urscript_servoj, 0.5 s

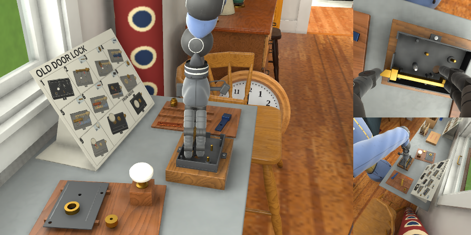R joints 111 34 -114 117 -71 10 86, 677 -135 66, 0 2 -100, 10 99 2, 121, tips 0 -74 177, 15 64 179, -15 76 177. Torso joints 580. Base. Camera 760 706 580, -4 -88 -47, -100 4 0
servoj([1.9317, 0.6007, -1.9923, 2.0345, -1.2322, 0.1695, 1.5035])
rq_move(52)
set_thumb([0.000, -0.074, 0.177])
set_index([0.015, 0.064, 0.179])
set_middle([-0.015, 0.076, 0.177])
set_torso([0.580])
set_base([0.000, 0.000, 0.0000])

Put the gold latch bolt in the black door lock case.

servoj([1.9205, 0.5997, -1.9949, 2.0325, -1.2279, 0.1578, 1.5022])
rq_move(77)
set_thumb([0.000, -0.068, 0.178])
set_index([0.015, 0.065, 0.179])
set_middle([-0.015, 0.066, 0.179])
